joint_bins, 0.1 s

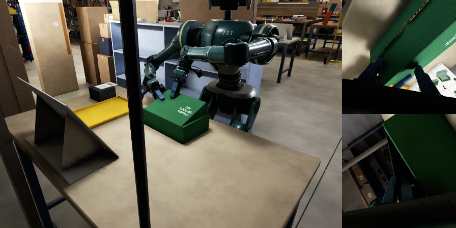R joints 17 53 -43 116 -63 20 -141, 428 -77 110, 42 89 -15, -33 0 -94, 9. L joints 92 5 -99 115 -117 90 48, 372 -54 123, 45 -3 -89, 80 45 39, 74. Torso joints 369. Base. Camera 1152 645 527, -66 -61 -43, -68 74 -1

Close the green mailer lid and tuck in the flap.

128 129 128 128 128 127 129 53 128 128 128 128 128 128 128 171 128 128 128 128
